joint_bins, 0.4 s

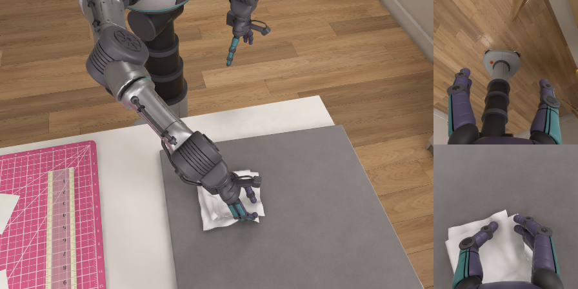R joints 103 47 44 43 -28 -44 42, 500 -378 889, 56 21 -80, 34 -94 0, 19, tips 0 -15 96, 8 15 97, -8 15 97. L joints 113 6 71 102 110 70 -1, 275 -24 902, 0 0 -100, 0 -100 0, 83, tips 0 50 96, 8 -49 97, -8 -49 97. Torso joints 275. Camera 583 -679 1510, -28 51 -82, 85 52 3

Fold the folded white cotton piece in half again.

116 124 134 113 134 124 119 60 128 128 128 128 128 128 128 128 128 128 128 128 128 128 128 128 255 128 128 128 128 128 128 128 128 128 128
